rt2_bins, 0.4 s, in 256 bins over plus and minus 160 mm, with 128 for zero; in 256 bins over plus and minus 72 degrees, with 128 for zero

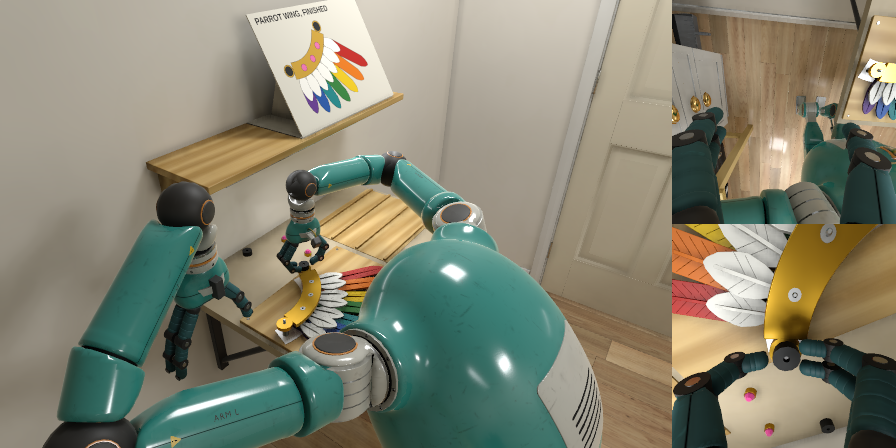R 455 -124 47, 1 2 -100, 39 92 2, 30, tips 0 -24 130, 12 23 131, -12 23 130. L 299 289 235, 0 0 -100, 0 -100 0, 126, tips 0 75 145, 12 -74 147, -12 -74 147. Base. Camera -172 605 774, 50 -69 -53, -82 -58 -2

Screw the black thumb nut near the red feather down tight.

0 128 128 128 128 128 128 216 128 132 128 128 124 127 128 124 128 128 128 128 128 128 128 0 128 128 128 128 128 128 128 128 128 128 128 128
